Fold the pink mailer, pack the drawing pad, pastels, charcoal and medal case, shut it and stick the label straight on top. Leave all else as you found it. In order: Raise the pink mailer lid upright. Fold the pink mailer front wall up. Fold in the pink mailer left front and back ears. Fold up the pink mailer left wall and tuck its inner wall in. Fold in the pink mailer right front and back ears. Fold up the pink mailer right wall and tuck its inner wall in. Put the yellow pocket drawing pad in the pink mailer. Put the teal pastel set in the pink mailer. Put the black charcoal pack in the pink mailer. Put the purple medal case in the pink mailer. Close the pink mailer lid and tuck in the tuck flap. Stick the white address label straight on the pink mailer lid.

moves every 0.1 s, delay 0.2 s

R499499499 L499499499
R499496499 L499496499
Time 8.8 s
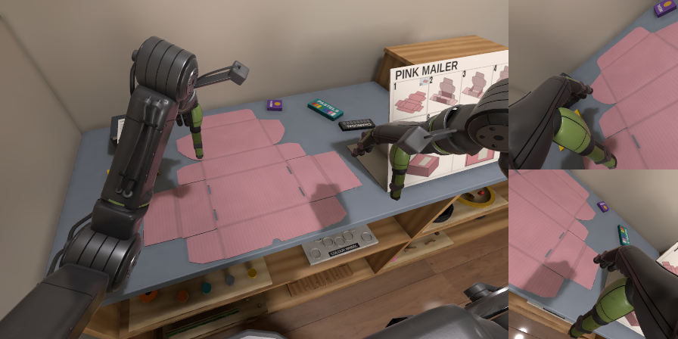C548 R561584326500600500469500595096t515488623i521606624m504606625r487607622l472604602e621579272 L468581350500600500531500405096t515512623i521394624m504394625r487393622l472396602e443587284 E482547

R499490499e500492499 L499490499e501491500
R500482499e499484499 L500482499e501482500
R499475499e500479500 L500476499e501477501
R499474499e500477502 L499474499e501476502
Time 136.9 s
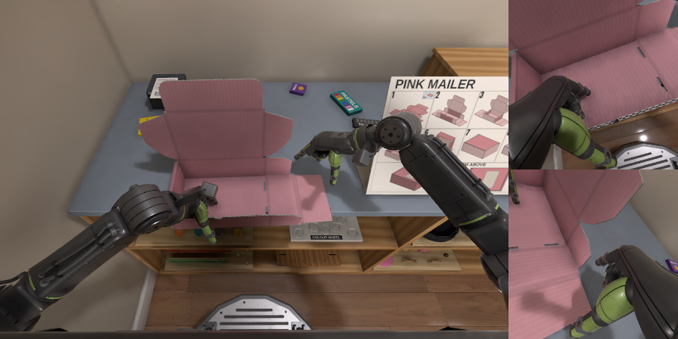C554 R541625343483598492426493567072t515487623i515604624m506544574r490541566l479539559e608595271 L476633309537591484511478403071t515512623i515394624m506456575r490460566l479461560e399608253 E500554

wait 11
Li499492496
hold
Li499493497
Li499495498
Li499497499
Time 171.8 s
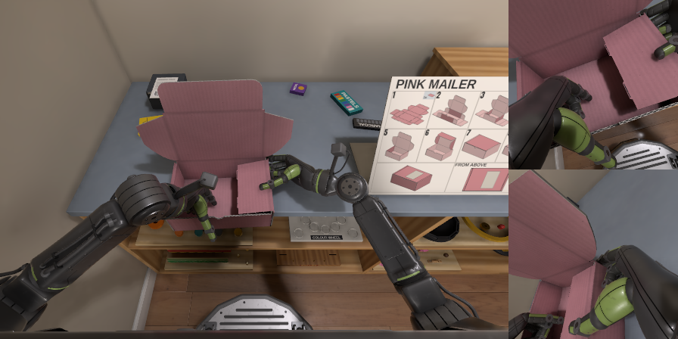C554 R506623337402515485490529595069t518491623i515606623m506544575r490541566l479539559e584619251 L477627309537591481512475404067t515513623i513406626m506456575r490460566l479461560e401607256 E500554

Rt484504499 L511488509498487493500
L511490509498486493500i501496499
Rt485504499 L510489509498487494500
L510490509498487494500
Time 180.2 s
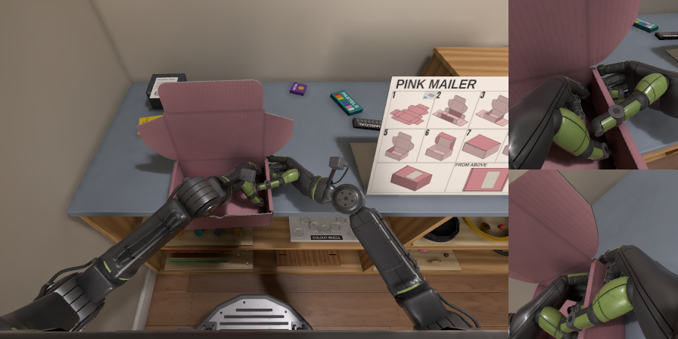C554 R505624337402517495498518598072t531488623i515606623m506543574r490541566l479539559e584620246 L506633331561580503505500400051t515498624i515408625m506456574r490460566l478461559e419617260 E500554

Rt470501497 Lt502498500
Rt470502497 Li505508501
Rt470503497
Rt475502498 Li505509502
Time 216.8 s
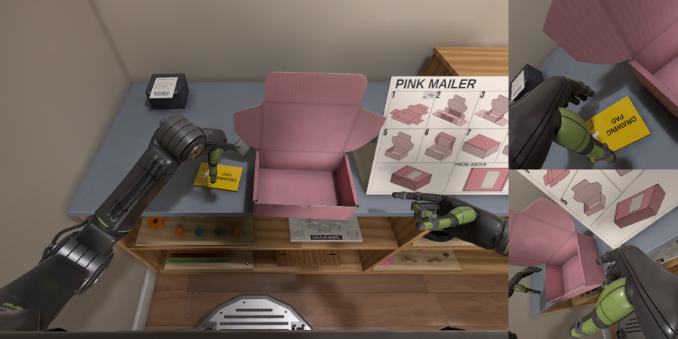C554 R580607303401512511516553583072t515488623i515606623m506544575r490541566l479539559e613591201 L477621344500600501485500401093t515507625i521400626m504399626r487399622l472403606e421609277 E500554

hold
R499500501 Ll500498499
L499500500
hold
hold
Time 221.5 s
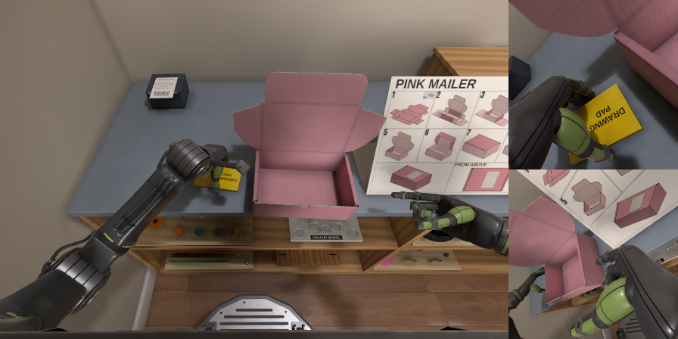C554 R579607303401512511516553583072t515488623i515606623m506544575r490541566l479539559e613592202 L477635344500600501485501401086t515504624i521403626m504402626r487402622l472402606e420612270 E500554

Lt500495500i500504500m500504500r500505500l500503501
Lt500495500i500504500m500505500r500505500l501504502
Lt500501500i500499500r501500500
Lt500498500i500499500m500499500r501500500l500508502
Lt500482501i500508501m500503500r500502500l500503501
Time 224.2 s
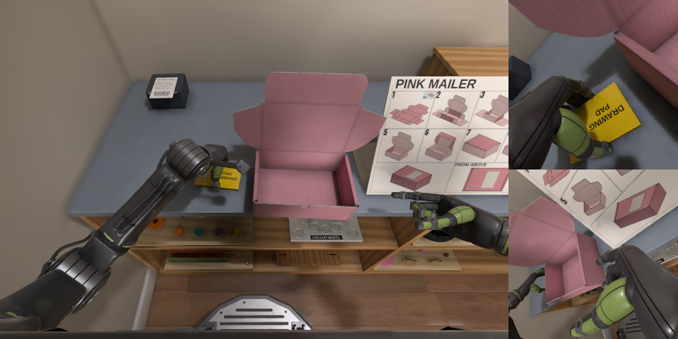C554 R579607303401512511516553583072t515488623i515606623m506544575r490541566l479539559e613592202 L477635344500600500485500401074t516496625i520408626m503408626r488408621l472411609e420612270 E500554

R499499500 L503454484500497500500
L503455480500496500500
L503455479500496500500
L503458480500496500500e511490519
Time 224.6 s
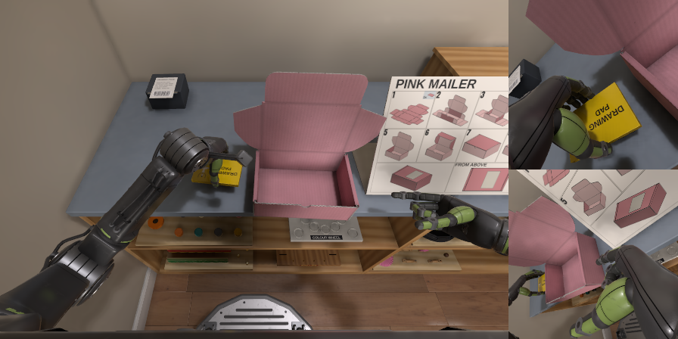C554 R579607303401512511516553583072t515488623i515606623m506544575r490541566l479539559e613592202 L478622339500600501488501401074t514496625i521408626m504407626r488408621l472411609e422611274 E500554

L502474487
L500491496
hold
L499499500
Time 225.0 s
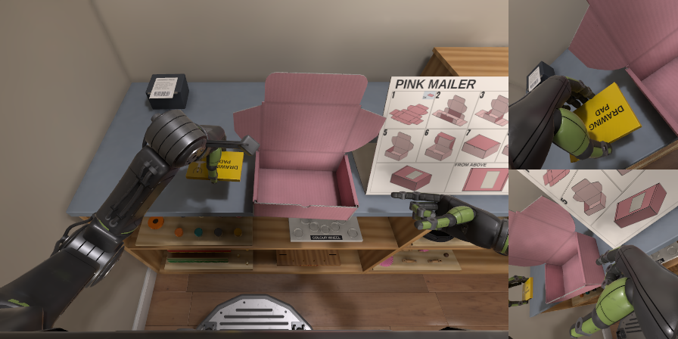C554 R579607303401512511516553583072t515488623i515606623m506544575r490541566l479539559e613592202 L479607332500600501493501400074t514496625i521408626m504407626r488408621l472411609e426608280 E500554

hold
hold
hold
hold
Lt502458493i500524499
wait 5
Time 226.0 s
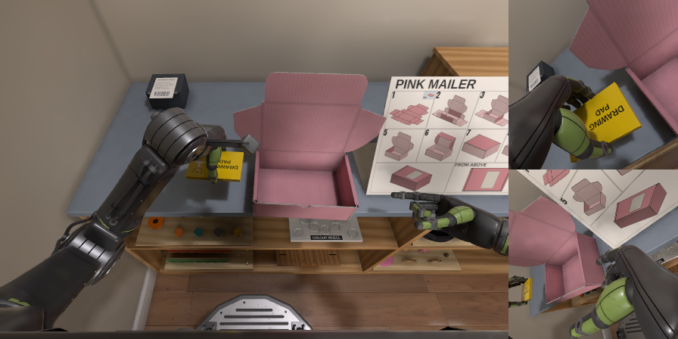C554 R579607303401512511516553583072t515488623i515606623m506544575r490541566l479539559e613592202 L480606332500600501493501400074t515496625i521408626m504407626r488408621l472411609e426608280 E500554

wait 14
Lt503458493r500508501
hold
hold
hold
hold
Lr500506500
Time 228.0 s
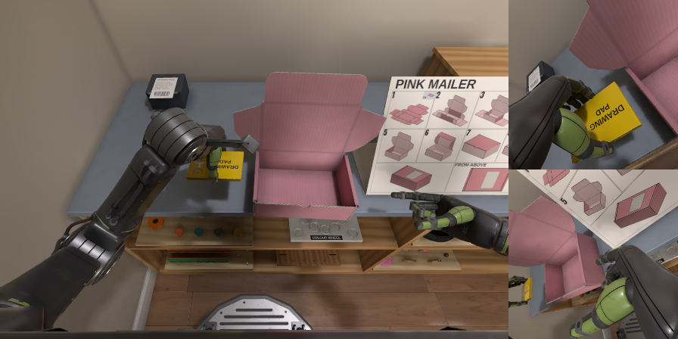C554 R579607303401512511516553583072t515488623i515606623m506544575r490541566l479539559e613592202 L480606332500600501493501400074t516497625i521408626m504408626r488408622l472411609e426608280 E500554

hold
L510499500t500457493
L530500500
L544500499500499500500e526490520
L547500499e519480527
L545500499e518476528
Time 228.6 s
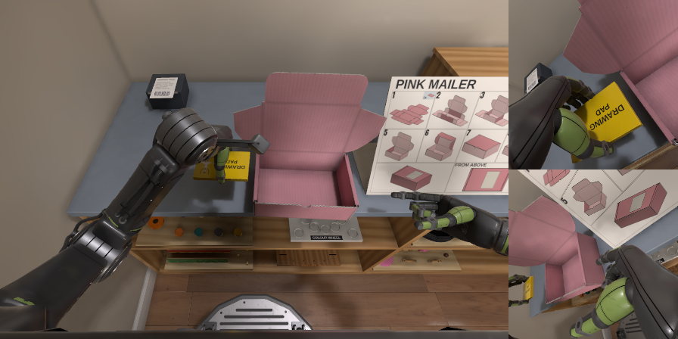C554 R579607303401513511516553583072t515488623i515606623m506544575r490541566l479539559e613592202 L486607332500600501493501400074t516496625i521408626m504408626r488408622l472411609e431607282 E500554

L544500498e521475526
L544501498500499499500e523473524
L544504499e525473521
L537514499t499458493e520479515
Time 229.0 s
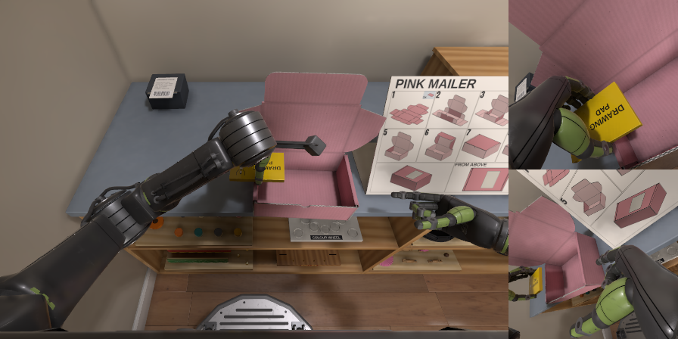C554 R579607303401512511516553583072t515488623i515606623m506544575r490541566l479539559e613592202 L506607331499600501494501400074t516496625i521408626m504408626r488408622l472411609e440597294 E500554

L525530500e511495503
L511540500e503510493
L502545500500500499500e496517488
L497542500e494517488
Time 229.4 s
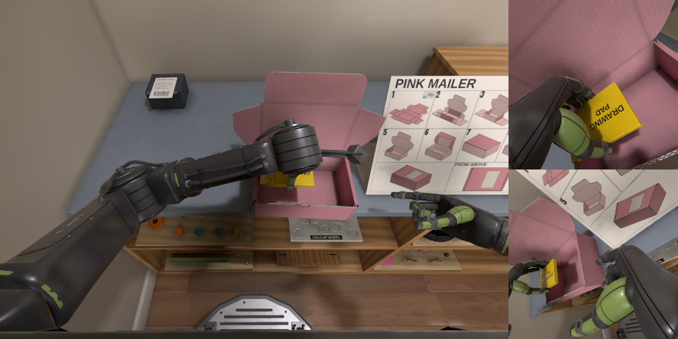C554 R579607303401512511516553583072t515488623i515606623m506544575r490541566l479539559e612592202 L522614331499600501495501400074t515496625i521408626m504408626r488408622l472411609e448590300 E500554

L497533499e496513490
L499522499
L499509500
L499501500
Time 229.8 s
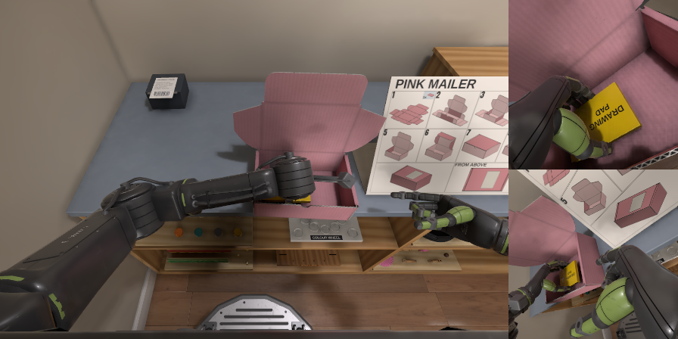C554 R579607303401512511516553583072t515488623i515606623m506544575r490541566l479539559e613592202 L523632331500600501495501400074t515496625i521408626m504408626r488408622l472411609e446596295 E500554

hold
hold
hold
hold
hold
hold
hold
hold
Lt502458493i499524499r501507500
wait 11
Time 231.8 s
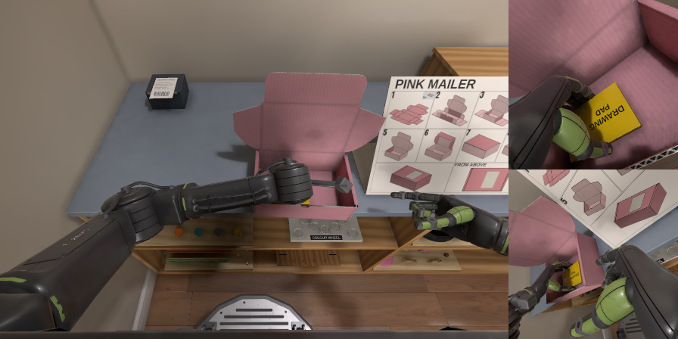C554 R579607303401512511516553583072t515488623i515606623m506544575r490541566l479539559e613592202 L523635331500600501495501400074t515496625i521408626m504408626r488408622l472411609e446597295 E500554

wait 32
Le504509493
Le509521481
Le513527474
Le515526471
Le518524470
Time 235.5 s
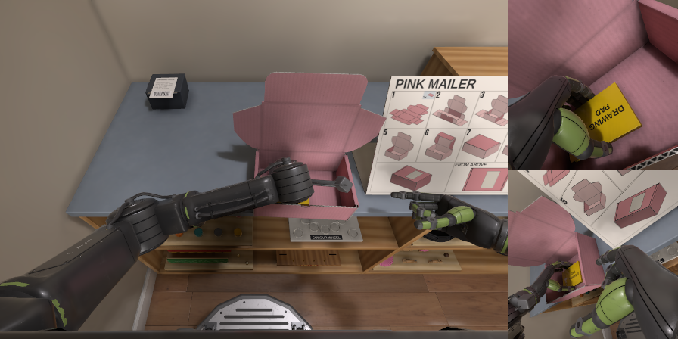C554 R579607303401512511516553583072t515488623i515606623m506544575r490541566l479539559e613592202 L523635331500600500495500400074t515496625i521408626m504408626r488408622l472411609e447602291 E500554

Le520521469
Le522518469
Le524515469
Le518509477
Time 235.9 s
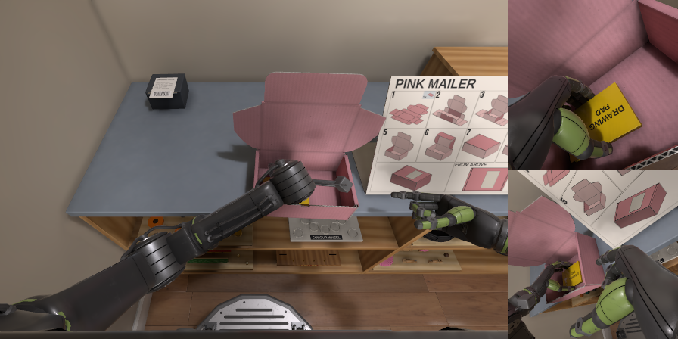C554 R579607303401512511516553583072t515488623i515606623m506544575r490541566l479539559e613592202 L523635331500600500495500400074t515496625i521408626m504408626r488408622l472411609e455612278 E500554

hold
hold
hold
hold
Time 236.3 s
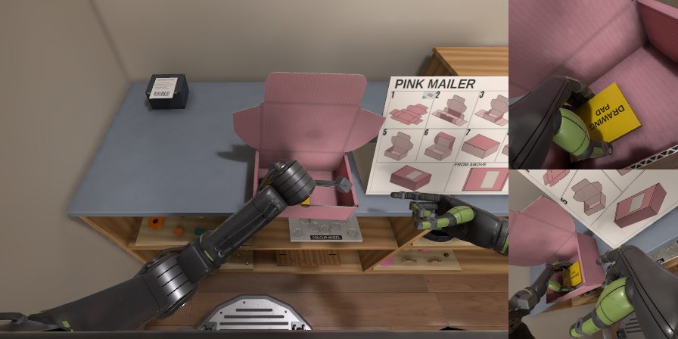C554 R579607303401512511516553583072t515488623i515606623m506544575r490541566l479539559e613592202 L523635331500600501495501400074t515496625i521408626m504408626r488408622l472411609e461616269 E500554

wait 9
L500500500500499500500t501472497i500516500m500509499r500505500
L501498500t500493500i500504500m500502500r500501500e499498505
L501492500t500501500i500498500m500498500r500498500l500498500e496495513
L499487501500501500500t500503500i500496500m500496500r500496500l500496499e494492517
L494489502501506504500t500507500i500493500m500493500r500494500l500493497e487490520
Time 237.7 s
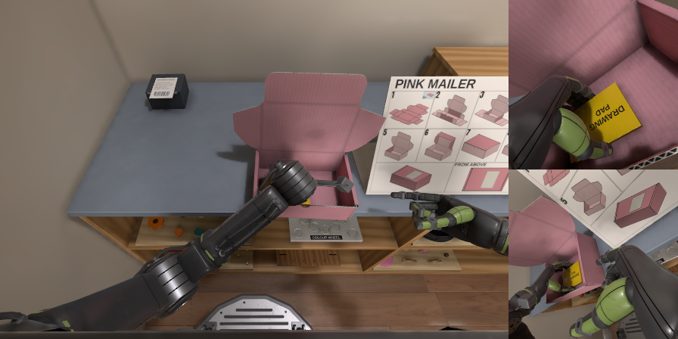C554 R579607303401512511516553583072t515488623i515606623m506544575r490541566l479539559e613592202 L524635331500600501496501400075t515498624i521408625m504408626r488408621l472411609e461616270 E500554

L488495502502511509500t500504500i500498500m500497500r500498500l500494498e480489522
L485498502502514511500t500508500i500496500m500494500r500493500l500490495e476488522
L484499502502514511500i500496500e477487521
L484499503502514511500e480489516
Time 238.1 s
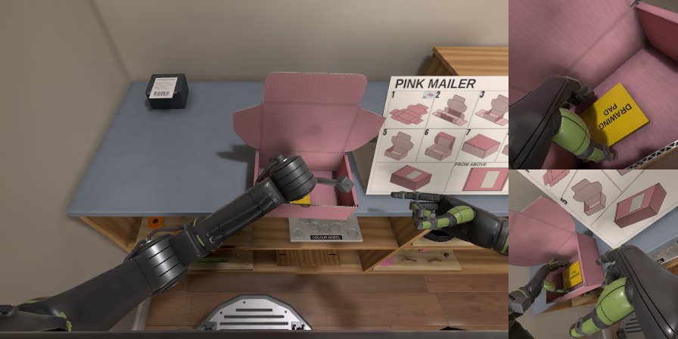C554 R579607303401512511516553583072t515488623i515606623m506544575r490541566l479539559e613592202 L521631332493600503487502401088t515504624i521401625m504401626r488403622l473406607e455612278 E500554

L484499503502513510500l500499500e483492510
L484499503501508506500
L484499504
L484499504
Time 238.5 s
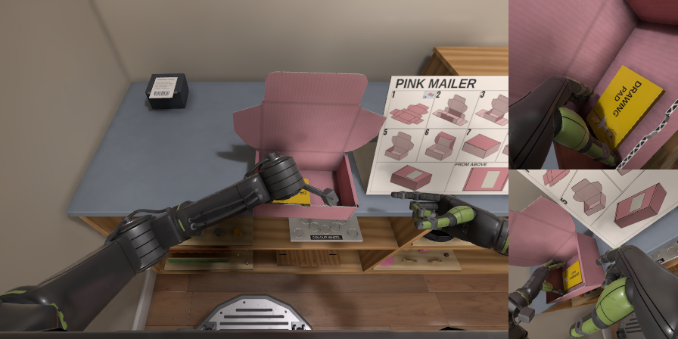C554 R579607303401512511516553583072t515488623i515606623m506544575r490541566l479539559e613591202 L514630333477597509466501406096t515509624i521397625m504397626r488397622l472398603e446607285 E500554

L482499504
L475500504t499500500
L468499503500499500500l499500500
L464499505
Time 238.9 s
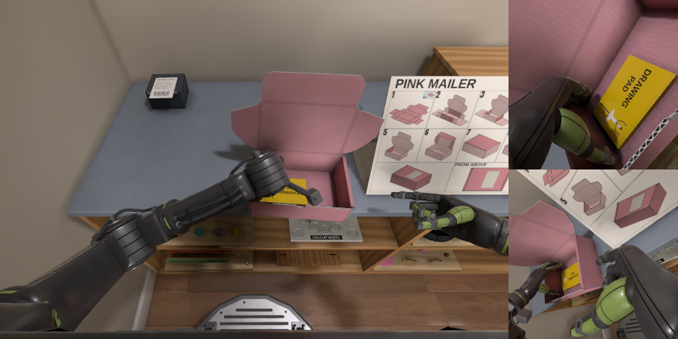C554 R579607303401512511516553583072t515488623i515606623m506544575r490541566l479539559e613592202 L506630335476597510464501407096t516509624i521397625m504397626r488397622l473398604e439607285 E500554

L464500507500499500500e473501490
L464500507500498500500
L465499507l500501500
L464500508500499500500l499500500
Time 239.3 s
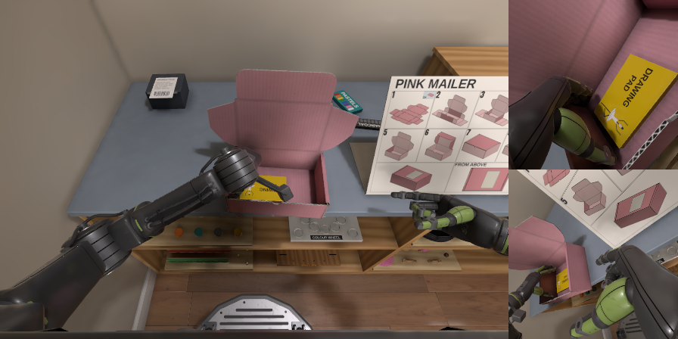C554 R579607303401512511516553583072t515488623i515606623m506544575r490541566l479539559e613592202 L492630337476597510465501406096t516509624i521397625m504397626r488397622l472398604e428607281 E500554

L464500508500498500500
L464500507l500501501
L464500507500499500500
L464499508500499500500l500501501
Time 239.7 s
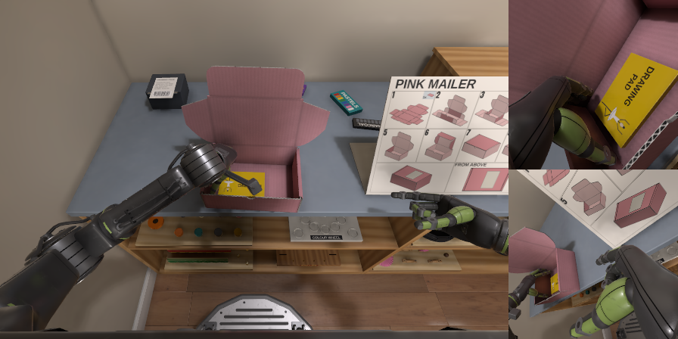C554 R579607303401512511516553583072t515488623i515606623m506544575r490541566l479539559e613592202 L476630340475596509467501405096t516509624i521397625m504397626r488397622l472398603e416606277 E500554

L466499507500498500500l499499499
L473500504
L481500502
L490500501
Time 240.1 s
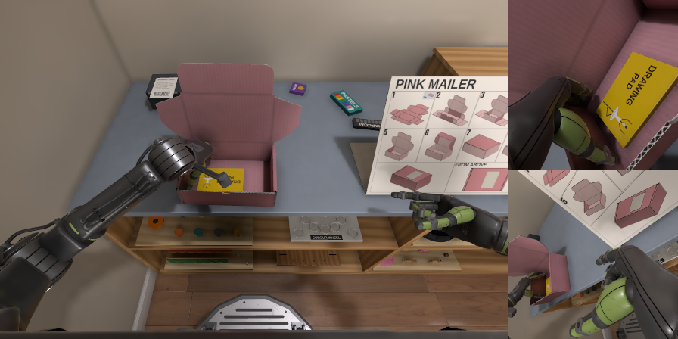C554 R579607303401512511516553583072t515488623i515606623m506544575r490541566l479539559e613592202 L461630343475596509469501405096t516509624i521397625m504397626r488397622l472400605e405602273 E500554

L497499500t499500500
L505496496
L510489493500500498500t499495501i500503500m500504500r500505500l499500500e503498506
L510472493498500493500
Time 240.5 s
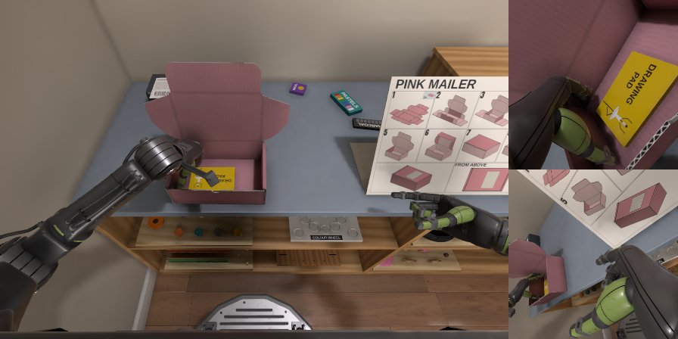C554 R579607303401512511516553583072t515488623i515606623m506544575r490541566l479539559e613592202 L456630344475596509470501405096t516509624i521397625m504397626r488397622l473401605e402601271 E500554

L507456494495499487500t500494501i500504500m500509500r500505500l500504502
L505450495494499484500t500496500i500504500m500504500r500505500
L504453496495500484500t500497500i500505500m500504500r500505500l500502501
L502471497497500490500t500497500i500504500m500503500
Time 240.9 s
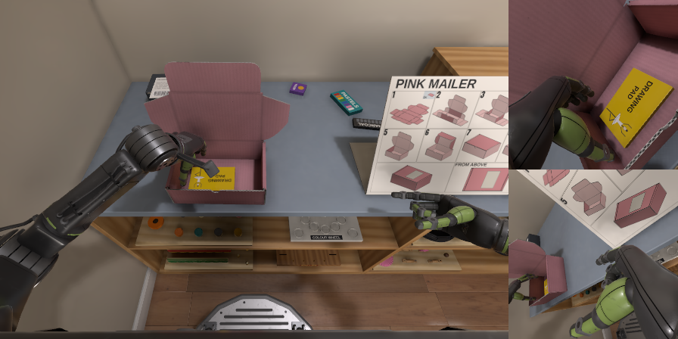C554 R579607303401512511516553583072t515488623i515606623m506544575r490541566l479539559e613592202 L461619341485599506470501404087t515504625i521401626m504403626r488402622l472404606e402599274 E500554

L500490499i500501500m500501499
Lt501487501i500505501m500503500
Lt500498500i500501500m500501500
L499500500t500491500i500506500m500504500
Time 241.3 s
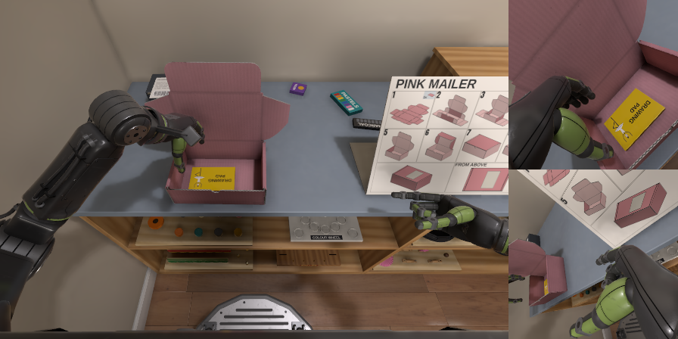C554 R579607303401512511516553583072t515488623i515606623m506544575r490541566l479539559e613592202 L463606339500600501471501404078t515500625i521407626m504407625r488407622l472406607e401596277 E500554

Lt500502500i500498500m500501500
Lt500505499i500498499m500499500
hold
Lm500498500
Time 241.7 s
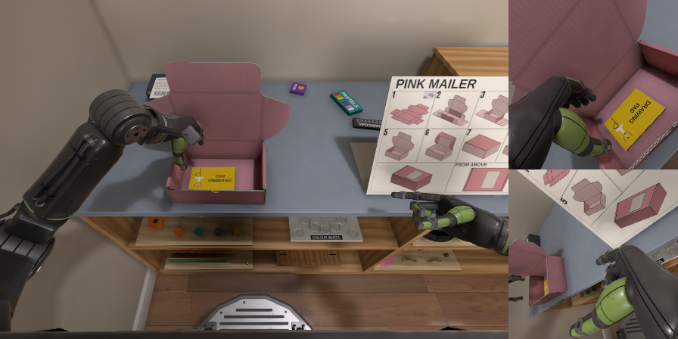C554 R579607303401512511516553583072t515488623i515606623m506544575r490541566l479539559e613592202 L463606339500600501471501404067t515492625i521411626m504410625r488407622l472406607e402596277 E500554

hold
hold
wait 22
Le507506499
Le519518497
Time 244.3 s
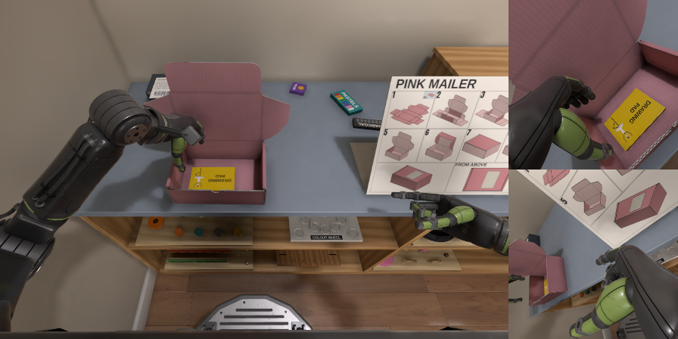C554 R579607303401512511516553583072t515488623i515606623m506544575r490541566l479539559e613592202 L463606339500600501471501404076t515499624i521408625m504408625r488407622l472406607e402596277 E500554

Le528525495
Le532525495
Le534523496
Le537521496
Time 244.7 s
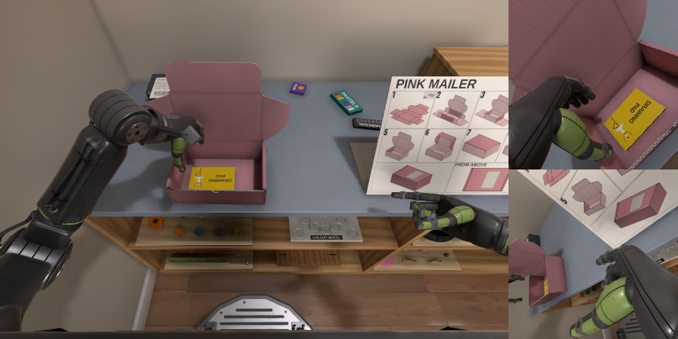C554 R579607303401512511516553583072t515488623i515606623m506544575r490541566l479539559e613592202 L463606339501600501471501404076t515499624i521408625m504408625r488407622l472406607e409602276 E500554

Le538517496
Le538514496
Le530510497
hold
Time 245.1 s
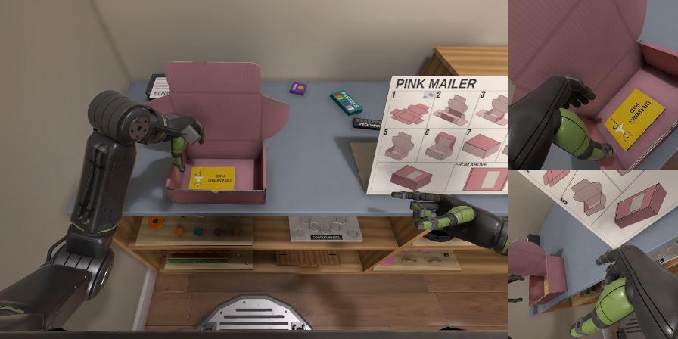C554 R579607303401512511516553583072t515488623i515606623m506544575r490541566l479539559e613592202 L463606339501600501471501404076t515499624i521408625m504408625r488407622l472406607e424612274 E500554

hold
hold
hold
hold
